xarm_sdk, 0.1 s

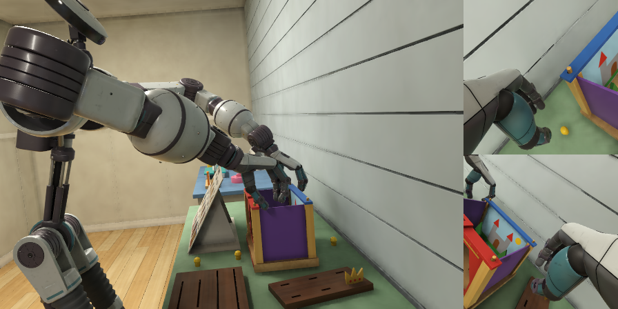R 612 -216 1004, 28 12 -95, 87 39 30, 27, tips 22 34 153, 30 81 155, 6 81 154. L 755 236 922, 0 0 -100, -93 37 0, 39, tips 22 -28 153, 30 -88 155, 5 -88 155. Base. Camera 474 -1225 1252, 4 99 -11, 100 -5 -9
right.set_servo_cartesian([611.6, -216.4, 1004.5, 162.4, 0.1, 113.8])
right.set_gripper_position(190)
right.move_thumb(21.6, 34.3, 153.3)
right.move_index(30.1, 81.3, 154.6)
right.move_middle(5.7, 81.3, 154.2)
left.set_servo_cartesian([755.2, 235.8, 922.1, 179.8, 0.1, -111.7])
left.set_gripper_position(281)
left.move_thumb(21.6, -28.3, 153.2)
left.move_index(29.7, -87.9, 154.8)
left.move_middle(5.5, -88.3, 154.9)
base.move(0.0, 0.0, 0.0)

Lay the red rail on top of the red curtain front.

right.set_servo_cartesian([611.7, -216.5, 1004.8, 162.3, 0.1, 113.9])
right.move_thumb(21.6, 33.6, 153.3)
right.move_index(29.5, 81.7, 154.0)
left.set_servo_cartesian([755.2, 231.4, 878.4, 180.0, 0.1, -111.5])
left.set_gripper_position(284)
left.move_thumb(21.7, -28.3, 153.2)
left.move_index(29.6, -88.0, 154.8)
left.move_middle(5.5, -88.5, 154.9)
base.move(0.2, 0.0, 0.0)
